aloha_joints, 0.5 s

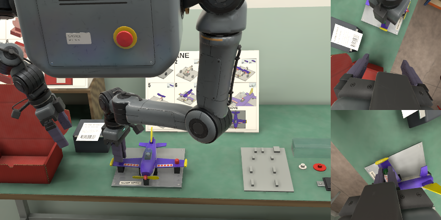R joints -1 0 -59 86 18 -86 -34, 252 74 865, 0 0 -100, 97 -26 0, 14. L joints 63 75 -122 134 -27 -28 43, 204 226 983, 6 -34 -94, -99 -17 0, 94. Torso joints 627. Base. Camera -936 -234 1737, 86 11 -50, 9 -99 -5
[1.108, 1.306, -2.125, 2.333, -0.476, -0.488, 0.746, 1.00, -0.022, -0.005, -1.028, 1.508, 0.313, -1.496, -0.594, 0.15, 0.627, 0.000, 0.000, 0.000]

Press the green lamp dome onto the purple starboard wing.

[1.108, 1.306, -2.125, 2.333, -0.476, -0.488, 0.747, 1.00, -0.025, -0.006, -1.023, 1.498, 0.310, -1.486, -0.595, 0.00, 0.627, 0.000, 0.000, 0.000]
